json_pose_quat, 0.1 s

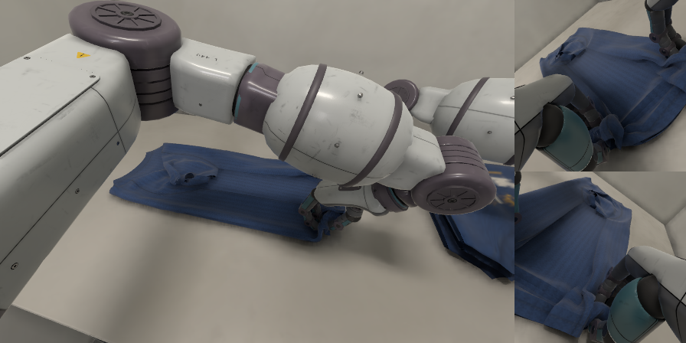R 753 -213 841, 1 2 -100, 26 97 2, 22, tips 22 39 151, 30 80 153, 6 83 153. L 555 -164 841, 1 1 -100, -50 -87 -2, 8, tips 23 -49 149, 30 -76 152, 6 -80 153. Base. Head 0 40. Camera 260 1 1247, 77 0 -64, 0 -100 0
{"right": {"position": [0.753, -0.213, 0.841], "rotation": [0.002, 0.131, 0.991, 0.011], "gripper": 0.022, "thumb": [0.022, 0.039, 0.151], "index": [0.030, 0.080, 0.153], "middle": [0.006, 0.083, 0.153]}, "left": {"position": [0.555, -0.164, 0.841], "rotation": [0.008, -0.966, 0.259, -0.004], "gripper": 0.008, "thumb": [0.023, -0.049, 0.149], "index": [0.030, -0.076, 0.152], "middle": [0.006, -0.080, 0.153]}, "base": [0.000, 0.000, 0.000], "head": [0.001, 0.698]}

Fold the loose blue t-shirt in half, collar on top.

{"right": {"position": [0.754, -0.211, 0.837], "rotation": [0.001, 0.130, 0.991, 0.008], "gripper": 0.001, "thumb": [0.023, 0.057, 0.146], "index": [0.030, 0.070, 0.150], "middle": [0.006, 0.077, 0.152]}, "left": {"position": [0.556, -0.162, 0.838], "rotation": [0.007, -0.966, 0.259, -0.003], "gripper": 0.000, "thumb": [0.024, -0.059, 0.146], "index": [0.030, -0.067, 0.150], "middle": [0.006, -0.075, 0.152]}}
